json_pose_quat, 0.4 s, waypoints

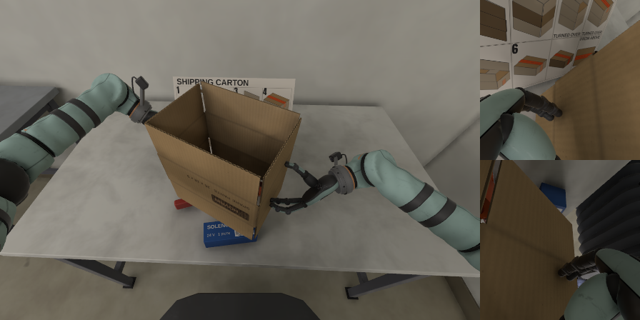R 379 -95 225, 21 95 22, -61 31 -73, 81, tips 12 -8 103, 17 84 106, 3 90 105. L 524 155 224, -67 -67 -32, -66 33 68, 81, tips 12 9 103, 18 -83 106, 4 -89 106. Base. Head 0 45. Camera 122 0 620, 64 0 -77, 0 -100 0
{"right": {"position": [0.379, -0.095, 0.225], "rotation": [0.758, -0.556, 0.280, 0.195], "gripper": 0.081, "thumb": [0.012, -0.008, 0.103], "index": [0.017, 0.084, 0.106], "middle": [0.003, 0.090, 0.105]}, "left": {"position": [0.524, 0.155, 0.224], "rotation": [0.582, 0.577, -0.573, -0.005], "gripper": 0.081, "thumb": [0.012, 0.009, 0.103], "index": [0.018, -0.083, 0.106], "middle": [0.004, -0.089, 0.106]}, "base": [0.000, 0.000, 0.000], "head": [-0.001, 0.781]}

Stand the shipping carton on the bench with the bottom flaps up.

{"right": {"position": [0.381, -0.091, 0.227], "rotation": [0.760, -0.554, 0.279, 0.195], "gripper": 0.067, "thumb": [0.018, -0.006, 0.103], "index": [0.019, 0.074, 0.107], "middle": [0.003, 0.091, 0.105]}, "left": {"position": [0.520, 0.148, 0.224], "rotation": [0.583, 0.575, -0.574, -0.005], "gripper": 0.068, "thumb": [0.016, 0.006, 0.103], "index": [0.020, -0.075, 0.107]}, "base": [0.000, 0.014, 0.002]}
